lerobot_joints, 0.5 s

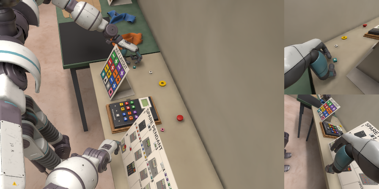R joints 31 90 -73 134 49 -16 3, 310 -293 877, 4 5 -100, 58 81 6, 70, tips 21 13 153, 30 103 155, 6 104 155. L joints 42 71 -73 91 131 -13 -44, 579 408 796, 5 -37 -93, -94 29 -17, 12, tips 24 -35 134, 26 -81 135, 9 -54 92. Torso joints 568. Base. Camera 275 -1005 2094, 17 65 -74, 97 -24 1
{"right_j1.pos": 30.8, "right_j2.pos": 89.9, "right_j3.pos": -73.1, "right_j4.pos": 133.6, "right_j5.pos": 49.0, "right_j6.pos": -16.3, "right_j7.pos": 3.0, "right_grip.pos": 59, "right_thumb_x.pos": 21.3, "right_thumb_y.pos": 13.1, "right_thumb_z.pos": 153.3, "right_index_x.pos": 29.8, "right_index_y.pos": 103.3, "right_index_z.pos": 154.9, "right_middle_x.pos": 5.8, "right_middle_y.pos": 103.6, "right_middle_z.pos": 154.5, "left_j1.pos": 42.2, "left_j2.pos": 70.9, "left_j3.pos": -72.8, "left_j4.pos": 90.7, "left_j5.pos": 131.3, "left_j6.pos": -13.1, "left_j7.pos": -43.5, "left_grip.pos": 10, "left_thumb_x.pos": 24.0, "left_thumb_y.pos": -35.0, "left_thumb_z.pos": 133.6, "left_index_x.pos": 25.9, "left_index_y.pos": -81.2, "left_index_z.pos": 135.0, "left_middle_x.pos": 8.8, "left_middle_y.pos": -54.1, "left_middle_z.pos": 92.5, "t1.pos": 568.3, "forward.pos": 0.0, "left.pos": 0.0, "turn_left.pos": 0.0}

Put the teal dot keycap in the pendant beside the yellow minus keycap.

{"right_j1.pos": 30.8, "right_j2.pos": 89.9, "right_j3.pos": -73.2, "right_j4.pos": 133.7, "right_j5.pos": 48.7, "right_j6.pos": -16.3, "right_j7.pos": 3.3, "right_grip.pos": 59, "right_thumb_x.pos": 21.4, "right_thumb_y.pos": 12.8, "right_thumb_z.pos": 153.3, "right_index_x.pos": 29.8, "right_index_y.pos": 103.5, "right_index_z.pos": 154.9, "right_middle_x.pos": 5.8, "right_middle_y.pos": 104.0, "right_middle_z.pos": 154.5, "left_j1.pos": 42.0, "left_j2.pos": 68.8, "left_j3.pos": -72.4, "left_j4.pos": 90.0, "left_j5.pos": 130.4, "left_j6.pos": -12.9, "left_j7.pos": -43.6, "left_grip.pos": 11, "left_thumb_x.pos": 24.7, "left_thumb_y.pos": -34.8, "left_thumb_z.pos": 133.5, "left_index_x.pos": 25.9, "left_index_y.pos": -81.2, "left_index_z.pos": 134.9, "left_middle_x.pos": 8.8, "left_middle_y.pos": -54.0, "left_middle_z.pos": 92.6, "t1.pos": 568.3, "forward.pos": 0.0, "left.pos": 0.0, "turn_left.pos": 0.0}
